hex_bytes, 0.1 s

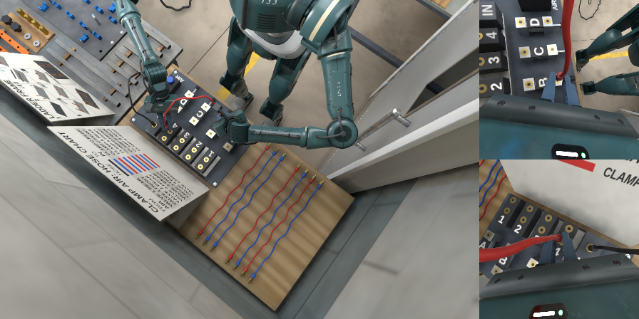R -272 1096 341, 3 79 -61, -100 1 -3, 14. L -69 1096 380, -33 79 52, 85 0 53, 14. Base. Camera 1208, 0 98 19, 100 0 0

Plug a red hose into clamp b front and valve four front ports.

7F7808811800800800FFF7CE81184C7E6807819FFF800800800
